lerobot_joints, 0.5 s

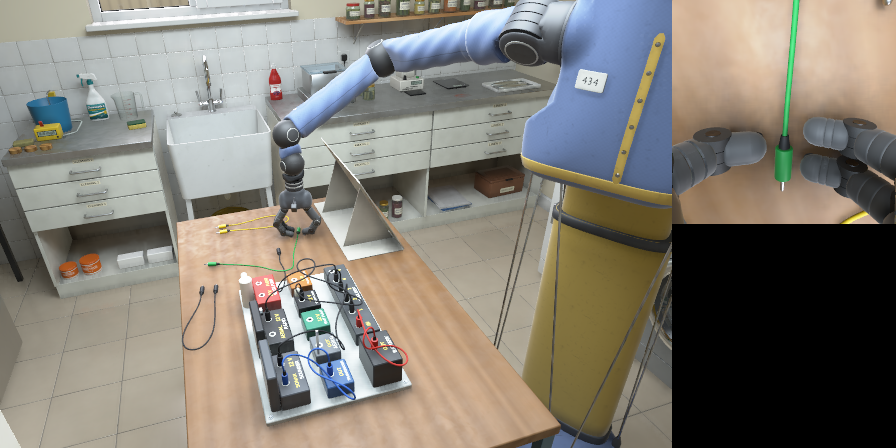R joints -43 73 20 91 -66 -13 128, 382 -828 2, 0 0 -100, 67 -74 0, 25, tips 0 -25 158, 15 23 160, -15 23 160. Torso joints 948. Base. Camera 1307 314 871, -60 -62 -50, -70 71 -3
{"j1.pos": -42.5, "j2.pos": 73.2, "j3.pos": 19.7, "j4.pos": 91.5, "j5.pos": -66.1, "j6.pos": -13.2, "j7.pos": 127.6, "grip.pos": 17, "thumb_x.pos": 0.0, "thumb_y.pos": -24.6, "thumb_z.pos": 158.4, "index_x.pos": 15.2, "index_y.pos": 23.1, "index_z.pos": 159.7, "middle_x.pos": -15.2, "middle_y.pos": 23.4, "middle_z.pos": 159.7, "t1.pos": 947.7, "forward.pos": 0.0, "left.pos": 0.0, "turn_left.pos": 0.0}

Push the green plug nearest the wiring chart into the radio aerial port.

{"j1.pos": -42.4, "j2.pos": 73.1, "j3.pos": 19.4, "j4.pos": 91.4, "j5.pos": -65.8, "j6.pos": -13.2, "j7.pos": 127.5, "grip.pos": 8, "thumb_x.pos": 0.0, "thumb_y.pos": -17.5, "thumb_z.pos": 158.7, "index_x.pos": 15.2, "index_y.pos": 15.5, "index_z.pos": 160.5, "middle_x.pos": -15.2, "middle_y.pos": 15.9, "middle_z.pos": 160.5, "t1.pos": 947.4, "forward.pos": 0.0, "left.pos": 0.0, "turn_left.pos": 0.0}
